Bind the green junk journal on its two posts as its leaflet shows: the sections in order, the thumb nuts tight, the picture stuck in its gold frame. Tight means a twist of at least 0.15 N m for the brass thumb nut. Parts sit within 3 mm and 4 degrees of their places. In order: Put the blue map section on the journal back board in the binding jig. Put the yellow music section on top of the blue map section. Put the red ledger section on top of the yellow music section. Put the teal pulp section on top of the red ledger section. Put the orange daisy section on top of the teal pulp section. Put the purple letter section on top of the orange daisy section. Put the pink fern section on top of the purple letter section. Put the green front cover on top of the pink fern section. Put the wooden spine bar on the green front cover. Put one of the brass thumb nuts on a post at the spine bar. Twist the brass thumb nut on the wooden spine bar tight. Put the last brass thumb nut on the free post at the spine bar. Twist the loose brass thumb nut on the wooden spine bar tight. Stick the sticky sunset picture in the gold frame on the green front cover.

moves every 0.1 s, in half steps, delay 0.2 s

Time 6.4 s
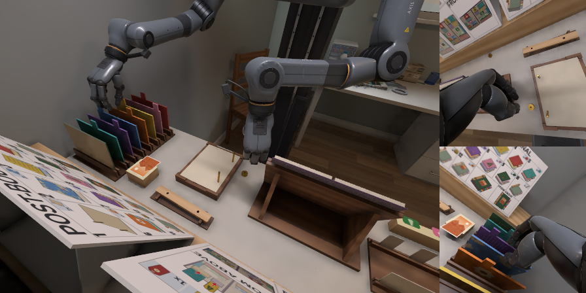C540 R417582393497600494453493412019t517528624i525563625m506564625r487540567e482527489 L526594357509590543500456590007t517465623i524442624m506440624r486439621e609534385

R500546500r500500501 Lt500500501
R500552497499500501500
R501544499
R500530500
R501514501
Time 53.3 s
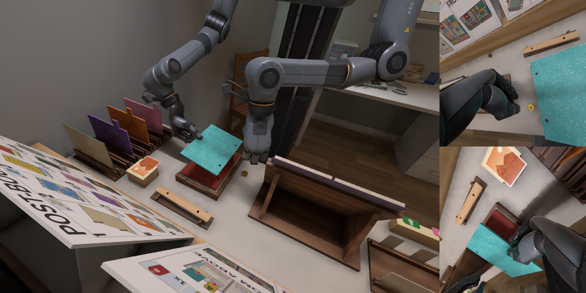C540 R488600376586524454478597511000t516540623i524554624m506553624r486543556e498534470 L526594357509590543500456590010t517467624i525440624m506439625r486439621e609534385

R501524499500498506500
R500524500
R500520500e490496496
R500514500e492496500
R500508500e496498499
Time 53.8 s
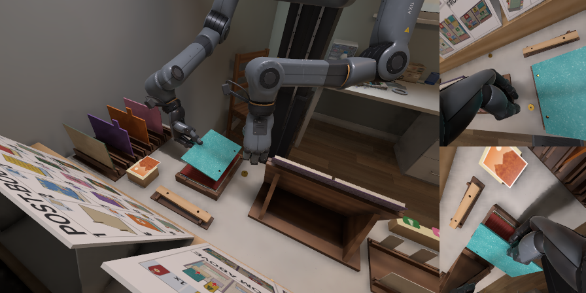C540 R488605376585528455474596511000t516540623i524554624m506553624r486543556e498534468 L526594357509590543500456590010t517467624i525440624m506439625r486439621e609534385

hold
R501502501
hold
hold
R500506500502500504500
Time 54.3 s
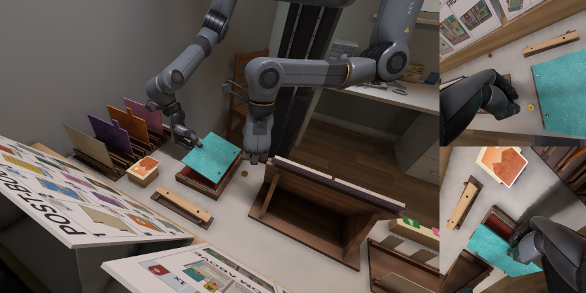C540 R488608376585528455474596511000t517540623i524554624m506553624r486543556e496534467 L526594357509590543500456590010t517467624i525440624m506439625r486439621e609534385

R500514500503500508500
R501520499508500512500
R501522499509500517500
R500514500509500517500
R499506501506502514500
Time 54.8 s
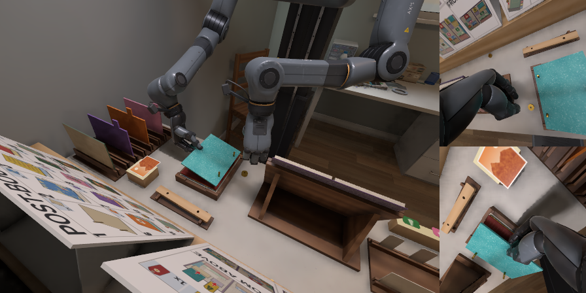C540 R488610376584533456470595513000t517540623i524554624m506553624r486543556e497534467 L526594357509590543500456590010t517467624i525440624m506439625r486439621e609534385

R501502501503500508500
hold
R500500500501500501500
hold
hold
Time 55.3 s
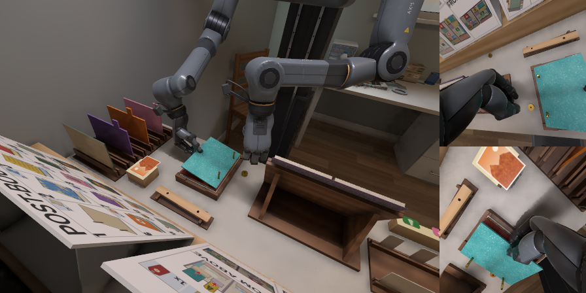C540 R488613376579544458460590518000t517540623i524554625m506554624r486543556e498534467 L526594357509590543500456590010t517467624i525440624m506439625r486439621e609534385

R500500500500500500500t505526488i499484493m500486492
Rt502509497i500494498m500495498
Rt500499500i500501500m500501500
R500498500t500499500i500501500
Rt500499500i500501500m500502500
Rt500498499i500502499m500502499
Rt500494500i501506499m500506499r500499502
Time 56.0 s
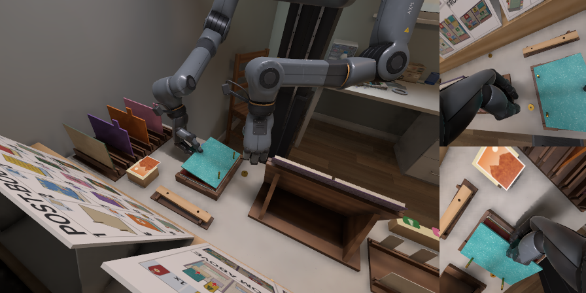C540 R488613376579544458459590518002t516538623i524556625m506556625r486543556e498534467 L526594357509590543500456590010t517467624i525440624m506439625r486439621e609534385

Rt500491500i501508499m500509499r500499505
Rt500494501i501506500m500510500r500498506
Rm500507501r500498506
R499502501r500499505
R494502503m500505501
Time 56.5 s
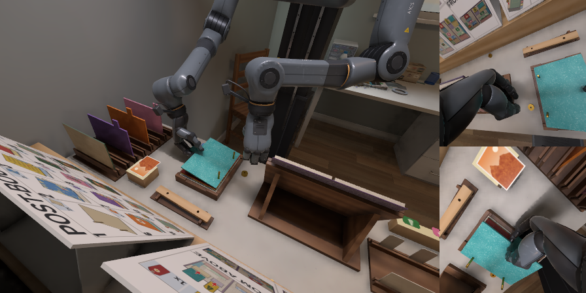C540 R488613376579545458459589519017t516530623i525564624m506563623r487541561e498534467 L526594357509590543500456590010t517467624i525440624m506439625r486439621e609534385

R490502505m500505501r500500502
R483500509m500504501
R475500512m500502501r500500501
R471498517m500498501
R468494520m500496500
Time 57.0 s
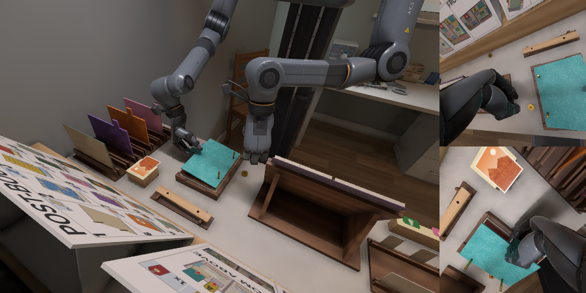C540 R485613377579545458459589519020t516530624i525565624m506568624r487540566e497534468 L526594357509590543500456590010t517467624i525440624m506439625r486439621e609534385

R470482518499494504500
R472468515496490510500
R472450512495482517500m500499500
R471438511494474521500m500499500
R468438511491468527500
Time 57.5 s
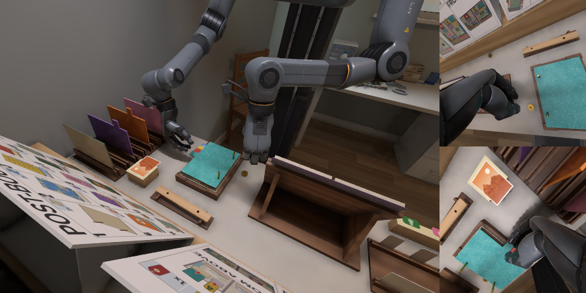C540 R477609381579547461455588516019t516530624i525564624m506565625r487540567e494533471 L526594357509590543500456590010t517467624i525440624m506439625r486439621e609534385

R462444511490466532500
R459456511491464533500
R458466513491464533500
R459468511490464532500
R459468511490464532500
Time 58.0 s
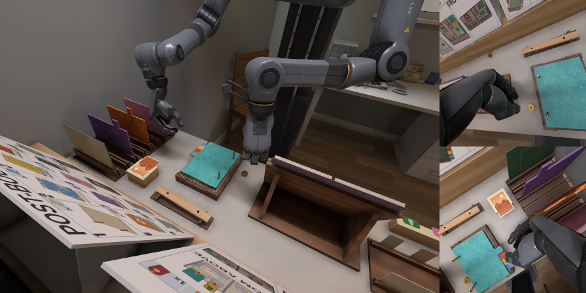C540 R467595385573566479432573493018t516530624i525564624m506564625r487540567e487531480 L526594357509590543500456590010t517467624i525440624m506439625r486439621e609534385

R459468511490464534500e471478531
R461470513490464534500
R460470514490464532500
R458472516490464532500
R455474519491464533500
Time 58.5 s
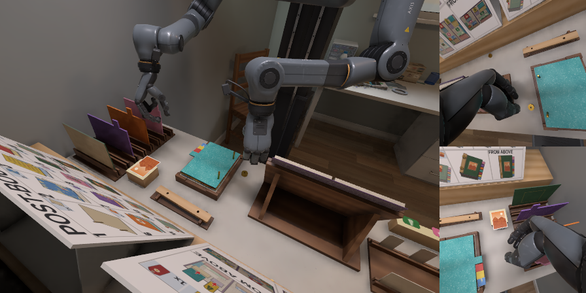C540 R455587389553585494420547462018t516530624i525564624m506564625r487540567e480526488 L526594357509590543500456590010t517467624i525440624m506439625r486439621e609534385

R453480522491464533500
R444486522489464533500
R436492522489464533500
R430498525490466532500
R429502524490468532500
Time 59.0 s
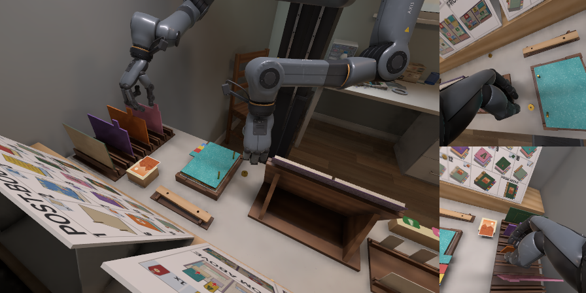C540 R443582394528596500427521435018t516530624i525564624m506564625r487540567e475519497 L526594357509590543500456590010t517467624i525440624m506439625r486439621e609534385

R437504524491472527500
R449506523494478521500
R464504518496486513500
R478502512499492507500
R490502505
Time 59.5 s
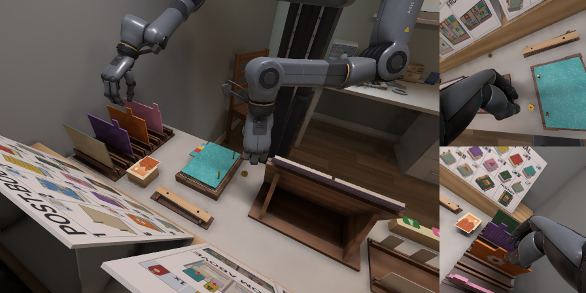C540 R423582400499600495450495414018t516530624i525564624m506564625r487540567e471513504 L526594357509590543500456590010t517467624i525440624m506439625r486439621e609534385

hold
hold
hold
R500518500
R500538500
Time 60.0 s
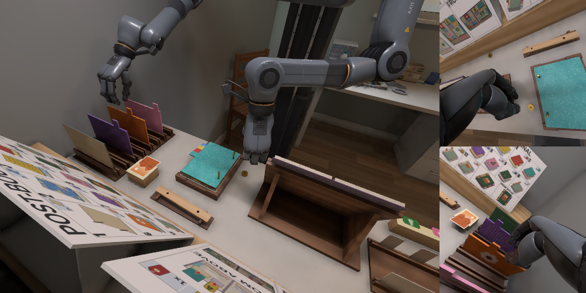C540 R420582402496600494453493412018t516530624i525564624m506564625r487540567e470511504 L526594357509590543500456590010t517467624i525440624m506439625r486439621e609534385

R499550499
R499552499
R500542500
R500526500
R500510500
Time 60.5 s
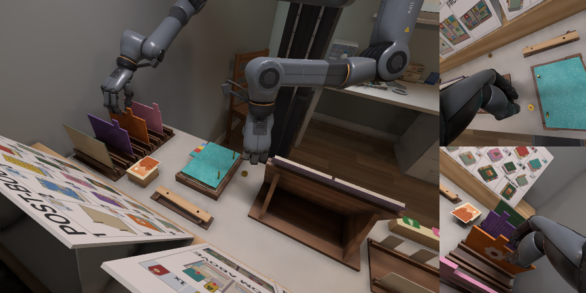C540 R420593402497600494453494412018t516530624i525564624m506564625r487540567e472515500 L526594357509590543500456590010t517467624i525440624m506439625r486439621e609534385

R501502501
hold
hold
Rt500503500i500498500m500497500
Rt500505500i500496500m500495500
Rm500495500
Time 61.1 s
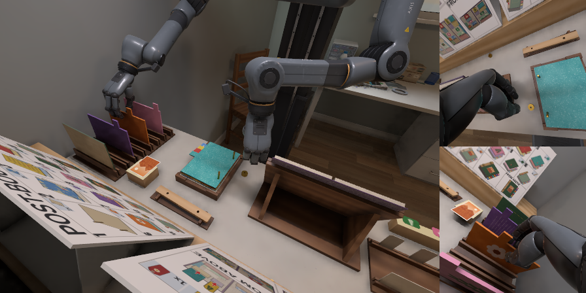C540 R420596402496600494453493412018t516530624i525564624m506564625r487540567e473517499 L526594357509590543500456590010t517467624i525440624m506439625r486439621e609534385

Rt500505500i500496500m500495500
Rt500505500i500496500m500495500
Ri500496500m500495500
Rt500505500i500496500m500495500
Rt501500500i500496500m500500499
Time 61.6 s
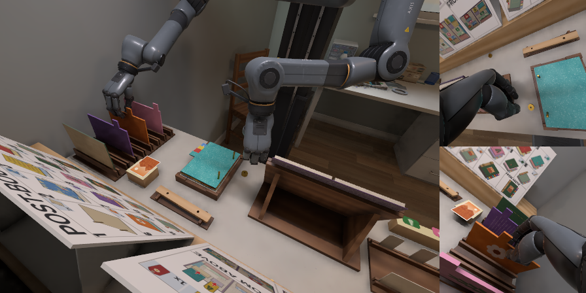C540 R420596402496600494453493412005t516536624i525559624m506557625r487540567e473517499 L526594357509590543500456590010t517467624i525440624m506439625r486439621e609534385

Ri500495500m500500499
Rt501503499i500499500m500497499
Rt502518494i500494497m500490496r500500498
Rt504531486i499488494m500485492r500500497
Rt505539479i499483491m500481489r500500497
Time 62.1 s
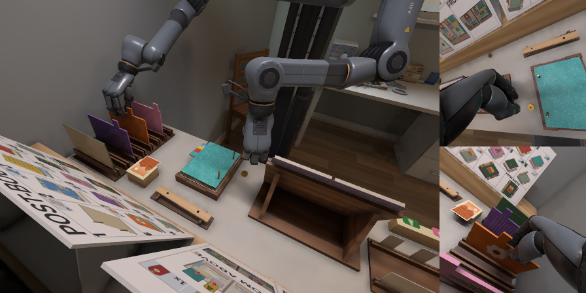C540 R420596402496600494453493412002t517536624i524554625m506555625r487540567e472517499 L526594357509590543500456590010t517467624i525440624m506439625r486439621e609534385

R500498500r500500497
R500490500t506536480r500500497
R501480499r500500497
R510468493r500500497
R522458488
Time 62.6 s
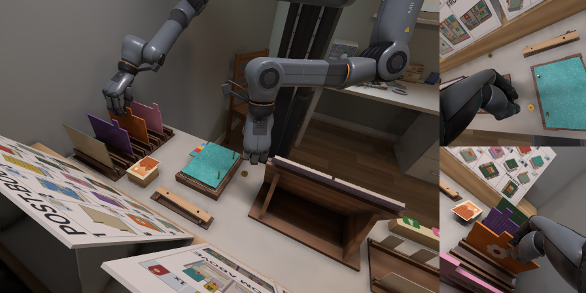C540 R420595402496600494453493412000t516540623i524554624m506554625r487540562e472516499 L526594357509590543500456590010t517467624i525440624m506439625r486439621e609534385

R542452479m500480488r500501497
R561452469
R579458459e516516501
R591464451t506535481r500501499e519522491
R600466448
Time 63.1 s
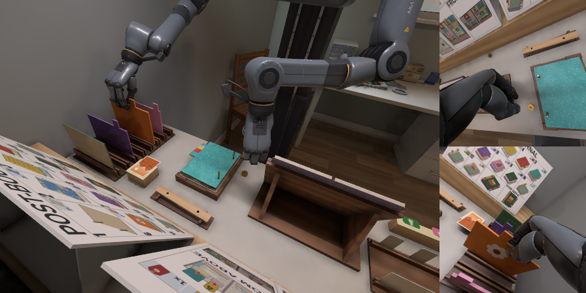C540 R426585398496600494453493412000t516540623i524554624m506554625r487541558e474516503 L526594357509590543500456590010t517467624i525440624m506439625r486439621e609534385

R600466448
R591472451501502496500
R576478456502508491500
R557488465504514484500
R537496474506518479500
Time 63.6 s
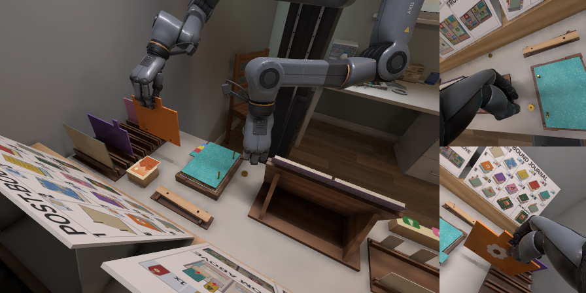C540 R454575384497600495452494412000t516540623i524554624m506554625r487542557e480524497 L526594357509590543500456590010t517467624i525440624m506439625r486439621e609534385

R519506485509522470500
R508510491509528467500
R506514497510530468500
R507514498510528468500
R508516500510528466500
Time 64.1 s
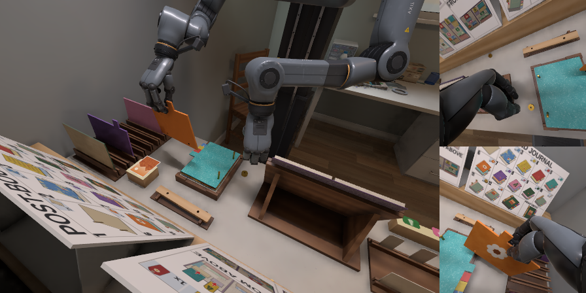C540 R464575378519598499437512423000t516540623i524554624m506554625r487542557e484528487 L526594357509590543500456590010t517467624i525440624m506439625r486439621e609534385

R508516500510530466500
R508516500510530468500
R510518501510528468500
R511520502509528467500e508504483
R513520504509530467500
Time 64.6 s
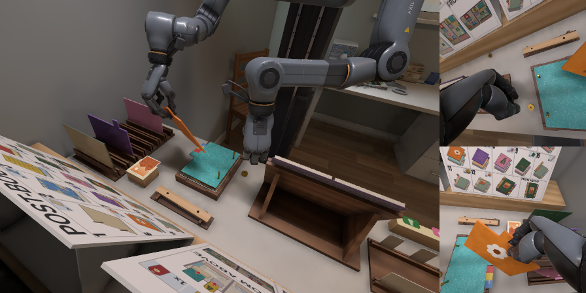C540 R467579378548588499426540445000t516540623i524554624m506554625r487542557e488531480 L526594357509590543500456590010t517467624i525440624m506439625r486439621e609534385

R513520504511530467500
R513520504511528467500
R516522504509528467500
R517522505509530467500
R516522506510530468500t507535481m500479487r500501499
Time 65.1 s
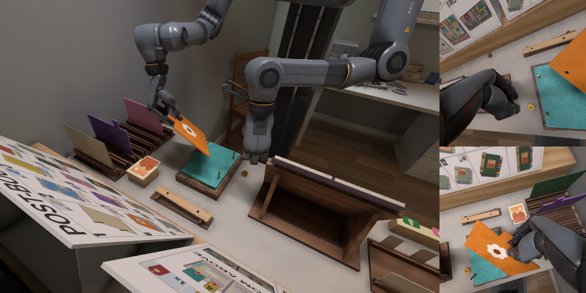C540 R471584378572569489432567470000t516540623i524555624m506554625r487542557e491532475 L526594357509590543500456590010t517467624i525440624m506439625r486439621e609534385

R517522508510528468500
R520522508509528467500
R523520508509528467500
R524522506510528468500e513504501
R524524506510528471500e500502508
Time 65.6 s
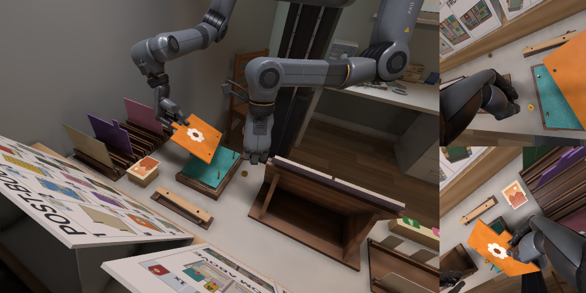C540 R477589379585546472451587494000t517540623i524555624m506553624r486543556e496534472 L526594357509590543500456590010t517467624i525440624m506439625r486439621e609534385

R527526503507522474500e505502507
R530528497505516480500e511504500
R529526492504510487500e506502500
R527522492503506494500e497498503
R518516495e497498503
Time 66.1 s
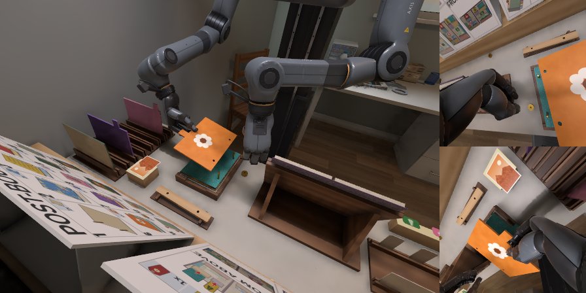C540 R484596379586526456475596509000t517540623i524555624m506553624r486543556e499535472 L526594357509590543500456590010t517467624i525440624m506439625r486439621e609534385

R514510497
R507504498
hold
R500500500
hold
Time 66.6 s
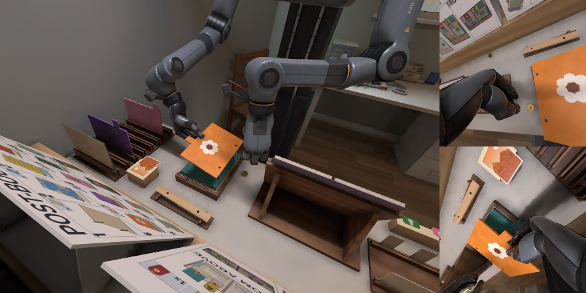C540 R489599378585525454478597511000t517540623i524555624m506553624r486543556e499535473 L526594357509590543500456590010t517467624i525440624m506439625r486439621e609534385

hold
R499506499496498502500
R497516500490496505500
R496522502487496505500
R499524501489498506500
R499522501493500505500t505535482
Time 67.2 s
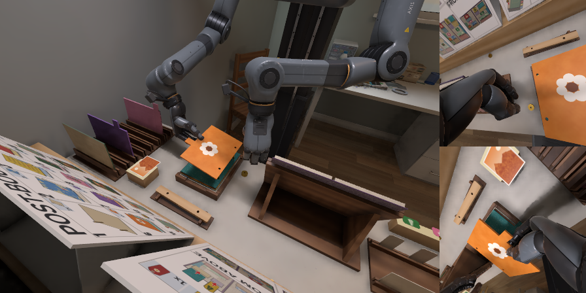C540 R488602378586524454476597506000t517540623i524555624m506553624r486543556e499535472 L526594357509590543500456590010t517467624i525440624m506439625r486439621e609534385

R500518500
R500514500
R500510500
hold
hold
